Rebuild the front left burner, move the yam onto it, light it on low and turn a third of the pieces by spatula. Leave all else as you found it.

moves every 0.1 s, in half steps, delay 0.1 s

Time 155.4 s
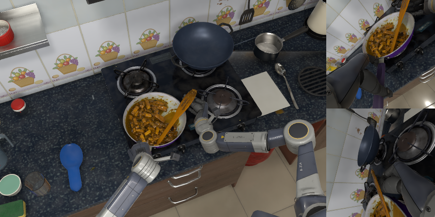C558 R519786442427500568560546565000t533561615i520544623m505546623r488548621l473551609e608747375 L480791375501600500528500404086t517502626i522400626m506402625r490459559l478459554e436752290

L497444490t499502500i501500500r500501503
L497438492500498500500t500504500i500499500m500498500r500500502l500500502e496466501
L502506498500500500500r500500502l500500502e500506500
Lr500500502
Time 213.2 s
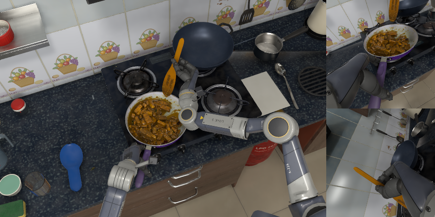C558 R510743455440477577573523564000t515537624i520552626m504550626r488547619l473551609e586724371 L480791375536593510528500404094t515508624i524399626m506399626r491460566l479461559e440776277

R511542507
R506538499 L502498500t499498501
R506528497
R501528492
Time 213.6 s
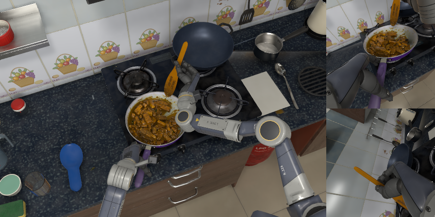C558 R512751458445477580577522560000t515537624i520552626m504550626r488547620l473551609e582730371 L479791376536593510527500404095t515509624i524399626m506399626r491460566l479461560e440776278

R498536488498500500500e495534505
R498538488494500503500 Lt499498500
R505536491491502509500
R511532489488508514500
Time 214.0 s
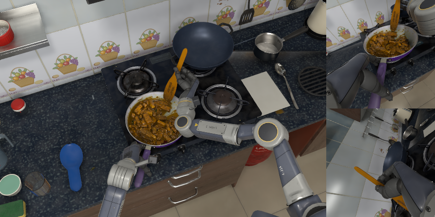C558 R512759456445478581577525559000t515537624i520552626m504550626r488547619l473551609e582735372 L479791376536593510527500404094t515508624i524399626m506399626r491460566l479461560e440775278

R512528486486512514500i499476489m501494497r501493496
R500518482491510507500 Lt499498500
R485502480 Lt499498499
R479492477r502492496 Lt498501499
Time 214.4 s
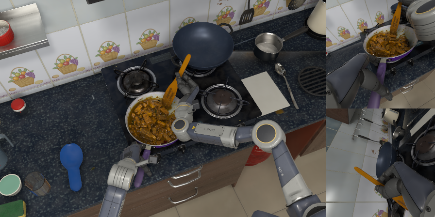C558 R513764453453481586578535551000t515537624i520552626m504550626r487546619l473551609e580738371 L479791376536593510527500404093t515508624i524399626m506399626r491460566l479461560e440776278

R481486476500500502500 Lt498503498
R481484476r503491495 Lt498504499
R479482479t500535482r505488494 Lt498503499
R479480479
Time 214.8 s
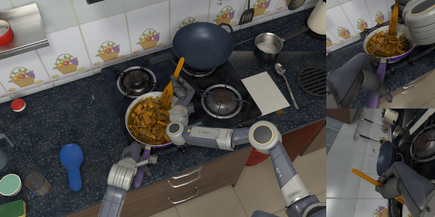C558 R508761449453480586578535551000t514536624i520551626m504550626r485548620l473551609e577738370 L479791376536593510527500404096t515511622i524399626m506399626r491460566l479461560e440775278

R482480482i499479490r506486492 Li500500499
R500490498i499480490m500495497r506484491
R520504516
R529520522
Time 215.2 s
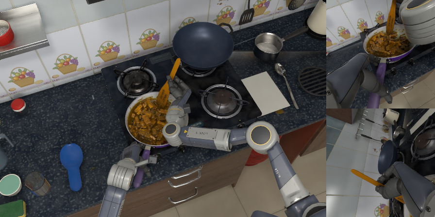C558 R506759447453480586578535551000t514536624i520550626m504550626r487548621l473551609e575737369 L479791376536593510527500404096t514512622i524399625m506399626r491460566l479461560e440776278

R524528517r502488492 Li500500501
R506520501
R490504485i499477488r500494496
R479494477r499497497 Lt500500499
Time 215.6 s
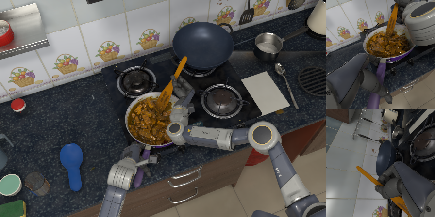C558 R508763450453480586578535551000t516536624i520552626m504549625r490543618l473551609e577739370 L479791376536593510527500404096t514512622i524398625m506399626r491460566l479461560e440776278

R477490475m501497499r501495496 Li500501500
R477486475r503490494e478490489
R481482478i498477489r502492495 Lt500499501
R479480477m500496498r499496497
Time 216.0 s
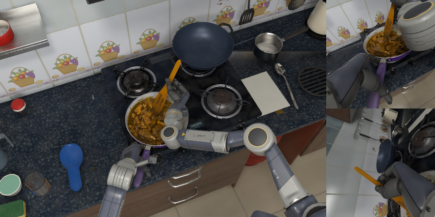C558 R503761445453480586578535551000t516536624i521552626m505549625r490544619l473551609e573738369 L479791376536593510527500404096t514513620i523399625m506399626r491460566l479461560e440776278

R484480482r500494496
R502490498r502492495
R522506513r503490494
R529522520 Lt500500499
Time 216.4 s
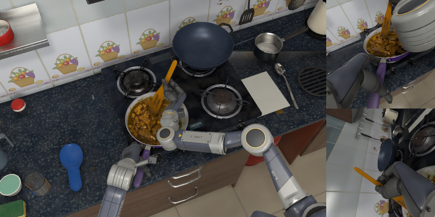C558 R501759443453480586578535551000t515536624i521552626m504549625r488545619l473551609e571737368 L479791376536593510527500404096t514512622i523399625m506399626r491460566l479461560e440776278

R525530519r501493495
R506518503r502491494
R488504485
R479496475i498476488r501494496 Lt500500501
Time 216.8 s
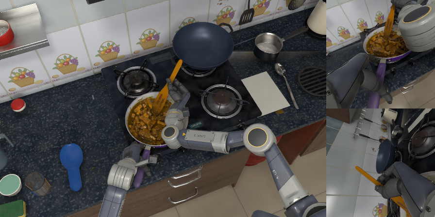C558 R504763446453480586578536551000t516536624i521552626m504549625r490544618l473551609e573739369 L480791376536593510527500404096t514512621i523399625m506399626r491460566l479461560e440776278

R476494471r499498498
R472492471 Li501500500
R474488473r501494496
R479482479
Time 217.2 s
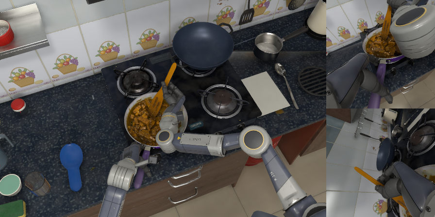C558 R499761441453480586578535551000t516537624i520552626m504550626r488546618l473551609e570739367 L479791376536593510527500404096t515512622i523400626m506399626r491460566l479461560e440776278

R481480480 Li501499500
R493476489i499478489r502492495
R504468498
R511458505
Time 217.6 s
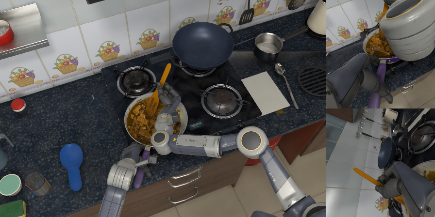C558 R496757438453480586578535551000t515537624i520552626m504550626r489547618l473551609e567738366 L479791376536593510527500404096t515512622i524399626m506399626r491460566l479461560e440776278

R515450508i499477489r500496497
R523454519500494500500 Lt498500500
R530462528500488500500e542468515
R533476534500486500500
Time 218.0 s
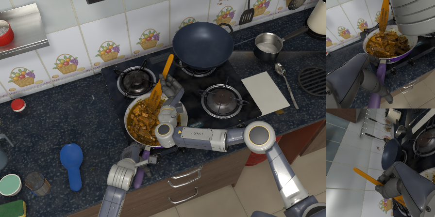C558 R499747441450480584577535553000t515537624i520552626m504550626r489548618l473551609e572732367 L479791376536593510527500404096t515512622i524399626m506399626r491460566l479461560e440776278

R530490530500488500500
R520498518500492500500 Li501499499
hold
hold
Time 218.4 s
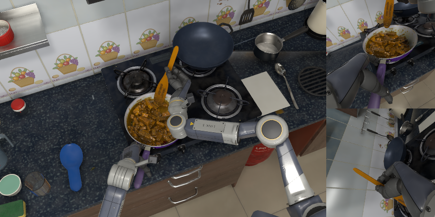C558 R503746447444481581573535559000t515537624i520552626m504550626r489548618l473551609e580728370 L479791376536593510528500404096t515512622i523400625m506399626r491460566l479461560e440776278

hold
Li502498500
hold
hold
hold
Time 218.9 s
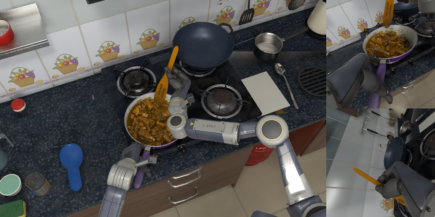C558 R503745447444481581573535559000t515537624i520552626m504550626r489548618l473551609e581728370 L479791376536593510527500404096t515512622i524399625m506399626r491460566l479461560e440776278

hold
hold
hold
Rt500534483m500497498r500499500
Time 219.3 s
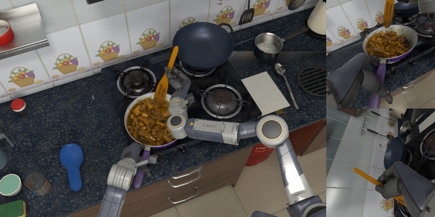C558 R503745447444481581573535559000t515537624i520552626m504550626r489548618l473551609e581728370 L479791376536593510528500404096t515513622i524399626m506399626r491460566l479461560e440776278

Ri499483493m500508500r500507504l500503499
Rr500509505
Rt501532484m500508500r500507504l500503499 Li501498500
Rt502529485i497479491m500503499l502501499
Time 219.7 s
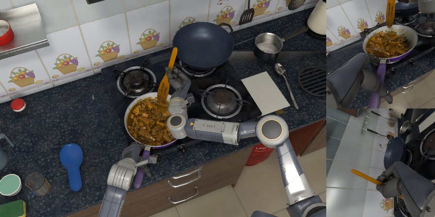C558 R503745447444481581573535559001t514540623i523554627m504558626r489557623l473556609e581728370 L479791376536593510528500404096t515513622i524399626m506399626r491460566l479461560e440776278

Rm500498499r499498500l503498499 Lt498499499i501498499
Ri497481492m500495499r500495498l503495498
Lt498499500i501497499
hold
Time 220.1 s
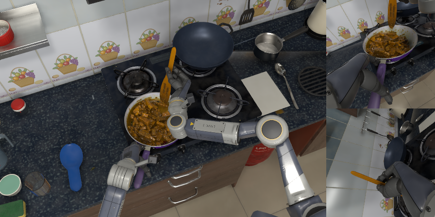C558 R503745447444481581573535559000t513541623i525555627m504557625r489557624l475557608e581728370 L479791376536593510528500404096t514513620i523400626m506399626r491460566l479461560e440776278

Ri492481492m500495500r500493496l498495500 Li501496498
Rm500492500r500491495l499494500 Li502496498
Rt504530485i492487495m500492499r501489494l499493500 Li502496497
Rt504531484m501491497r501486493l500492499
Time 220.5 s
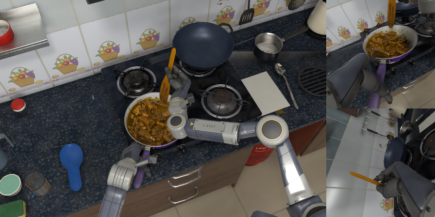C558 R503745447444481581573535559000t513539623i529552626m504555627r488555622l474555609e581728370 L479791376536593510528500404096t514512621i523399626m506399626r491460566l479461560e440776278

Rt504531484m501491495 Li502495496
Rt504531484m501495496r501488495l501497498 Lt499500500
R504498499 Li502496499
R504498501
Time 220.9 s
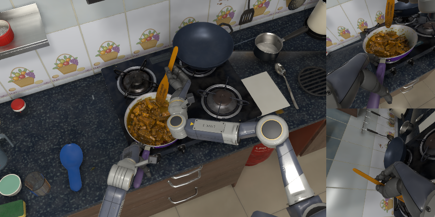C558 R503745447444481581573535559000t515539623i528555627m504553626r489551620l475550608e581728370 L479791376536593510527500404096t514512621i524398623m506399626r491460566l479461560e440776278

Rm500501499r499503501l498507501
Rm499502499r498505502l499508501 Li501499501
R504498498r497505502l499509501 Lt500499500
Rt504529485i493484494m499499498r498500500l500505500
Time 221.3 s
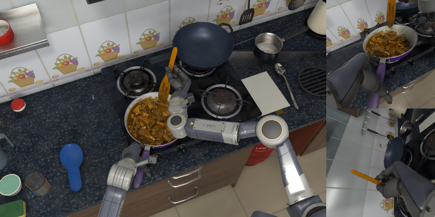C558 R503745447444481581573535559000t514541623i528555627m504557626r488557623l474559609e581728370 L479791376536593510527500404096t514512621i524397624m506399626r491460566l479461560e440776278

Ri494486495m500495497r500493498l499499500 Lt501500500
Rt505527486m501491497r502489496l500491499 Li501499500
hold
Lt500498502i501500501
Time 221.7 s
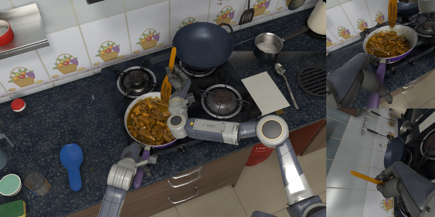C558 R503745447444481581573535559000t514542623i528556627m503557625r487556623l473558609e581728370 L479791376536593510527500404096t515512621i524398625m506399626r491460566l479461560e440776278

Lt500497503
Lt500497502
Lt500497501
Li501500500
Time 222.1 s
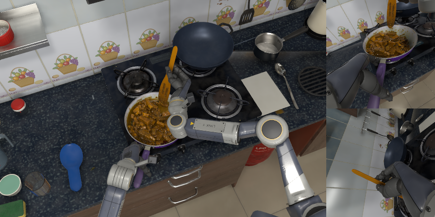C558 R503745447444481581573535559000t515541623i528556627m504556625r488555622l474555608e581728370 L479791376536593510527500404095t515509624i524398626m506399626r491460566l479461560e440776278

hold
Li501501500
hold
hold
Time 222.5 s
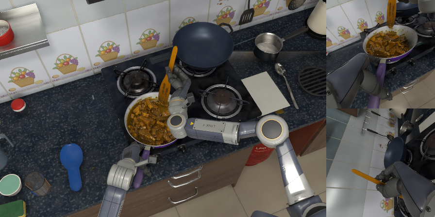C558 R503745447444481581573535559000t515541623i528556627m504556625r488555622l474555608e581728370 L479791376536593510527500404094t515507624i524398625m506399626r491460566l479461560e440776278

hold
hold
hold
hold
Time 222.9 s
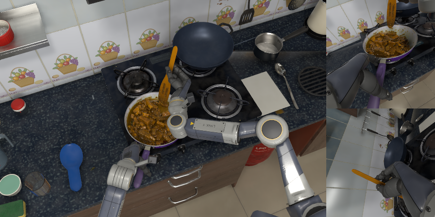C558 R503745447444481581573535559000t515541623i528556627m504556625r488555622l474555608e581728370 L479791376536593510527500404093t515507624i524398625m506399626r491460566l479461560e440776278

Li500501500
hold
hold
Li500501500
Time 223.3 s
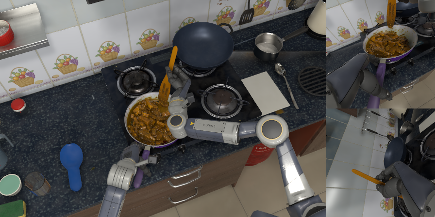C558 R503745447444481581573535559000t515541623i528556627m504556625r488555622l474555608e581728370 L479791376536593510527500404093t515507624i524399625m506399626r491460566l479461560e440776278

hold
hold
hold
Li501501501
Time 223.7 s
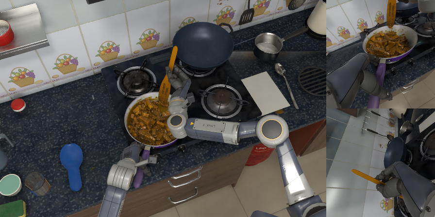C558 R503745447444481581573535559000t515541623i528556627m504556625r488555622l474555608e581728370 L479791376536593510527500404093t515507624i523399625m506399626r491460566l479461560e440776278

hold
hold
Li501502500
hold
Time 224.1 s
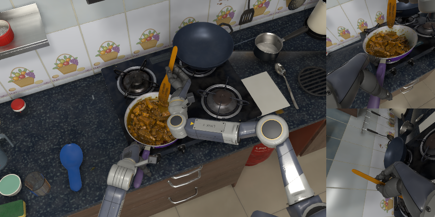C558 R503745447444481581573535559000t515541623i528556627m504556625r488555622l474555608e581728370 L479791376536593510527500404093t515507624i524398626m506399626r491460566l479461560e440776278

hold
hold
hold
hold
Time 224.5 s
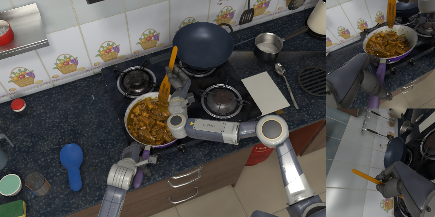C558 R503745447444481581573535559000t515541623i528556627m504556625r488555622l474555608e581728370 L479791376536593510527500404093t515507624i524399625m506399626r491460566l479461560e440776278

hold
Li500501501
hold
hold
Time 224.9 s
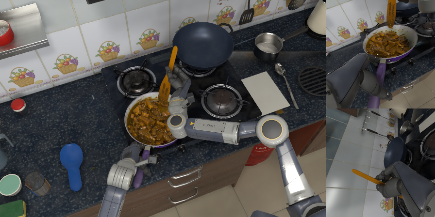C558 R503745447444481581573535559000t515541623i528556627m504556625r488555622l474555608e581728370 L479791376536593510527500404093t515507624i524398625m506399626r491460566l479461560e440776278

hold
Li500502500
hold
hold
hold
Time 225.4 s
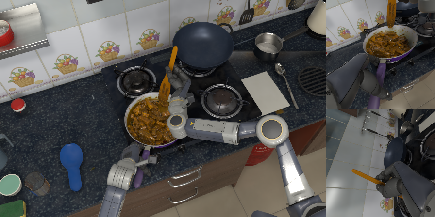C558 R503745447444481581573535559000t515541623i528556627m504556625r488555622l474555608e581728370 L479791376536593510527500404093t515507624i523399626m506399626r491460566l479461560e440776278

hold
Li501501500
hold
hold
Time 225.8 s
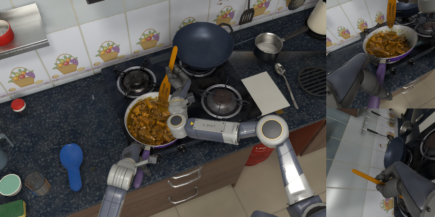C558 R503745447444481581573535559000t515541623i528556627m504556625r488555622l474555608e581728370 L479791376536593510527500404093t515507624i523399625m506399626r491460566l479461560e440776278

hold
hold
hold
hold
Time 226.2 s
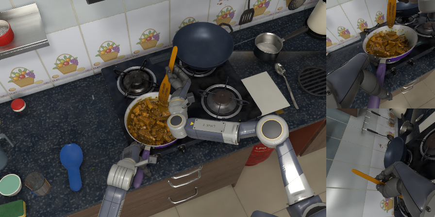C558 R503745447444481581573535559000t515541623i528556627m504556625r488555622l474555608e581728370 L479791376536593510527500404093t515507624i524399625m506399626r491460566l479461560e440776278

hold
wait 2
Li501500501
hold
hold
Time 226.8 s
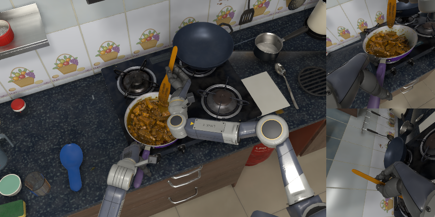C558 R503745447444481581573535559000t515541623i528556627m504556625r488555622l474555608e581728370 L479791376536593510527500404093t515507624i524399625m506399626r491460566l479461560e440776278

hold
hold
hold
Li500501500
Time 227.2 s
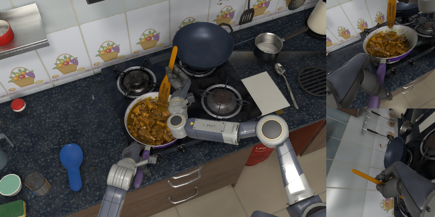C558 R503745447444481581573535559000t515541623i528556627m504556625r488555622l474555608e581728370 L479791376536593510527500404093t515507624i524398626m506399626r491460566l479461560e440776278

hold
hold
Li500501499
hold
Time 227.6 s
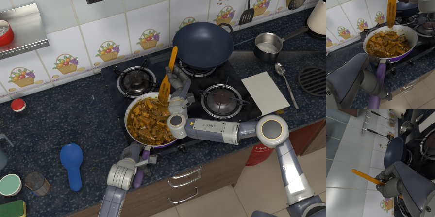C558 R503745447444481581573535559000t515541623i528556627m504556625r488555622l474555608e581728370 L479791376536593510527500404093t515507624i524399626m506399626r491460566l479461560e440776278

hold
hold
Li501500501
hold
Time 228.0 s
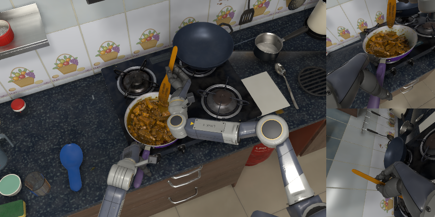C558 R503745447444481581573535559000t515541623i528556627m504556625r488555622l474555608e581728370 L479791376536593510527500404093t515507624i523399625m506399626r491460566l479461560e440776278

hold
hold
hold
Li501501500
